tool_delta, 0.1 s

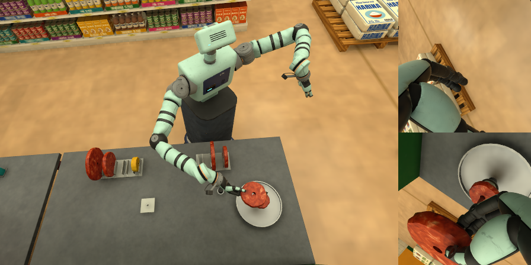R 136 954 255, 94 -18 -28, 18 98 -5, 16, tips 13 24 104, 20 53 105, 5 53 105. L 515 914 800, 29 80 53, -46 -36 81, 75, tips 13 4 104, 20 -83 106, 5 -83 105. Base. Camera 2051, -6 86 51, 100 6 0

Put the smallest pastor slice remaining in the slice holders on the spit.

R475513538504494501485t502517494i498491497m500492497 L500500500t500501500m500500500 B500500500
